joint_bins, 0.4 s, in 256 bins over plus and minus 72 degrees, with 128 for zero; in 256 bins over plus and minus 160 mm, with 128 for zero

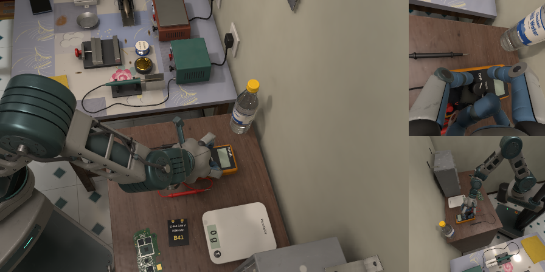R joints -81 53 31 116 -30 12 42, 381 510 53, 2 57 -82, 100 -4 0, 40, tips 0 -22 157, 39 0 158, 0 36 157, 23 0 98. Torso joints 543. Camera 544 138 923, -20 44 -88, 83 54 8

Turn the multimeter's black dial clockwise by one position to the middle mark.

128 128 128 128 128 128 128 52 128 132 129 128 128 128 128 126 129 128 128 128 128
